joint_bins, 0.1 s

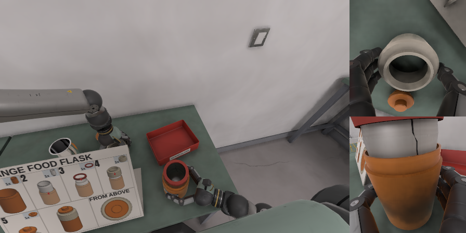R joints -43 31 -7 125 -27 15 99, 328 -76 63, 61 79 -9, 79 -61 0, 94, tips 0 -59 145, 23 52 147, 0 53 147, -23 53 147. L joints 102 25 -126 93 -58 9 103, 550 162 42, 0 0 -100, -58 81 0, 102, tips 0 62 145, 23 -54 146, 0 -58 146, -23 -53 146. Torso joints 730. Base. Camera 131 -20 656, 66 -17 -73, -25 -97 0

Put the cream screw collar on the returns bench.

128 128 128 128 128 128 128 161 128 128 128 128 128 128 128 128 128 128 128 128 128 128 128 128 128 128 128 225 128 131 128 128 123 128 128 125 128 128 123 128 128 128 128 128
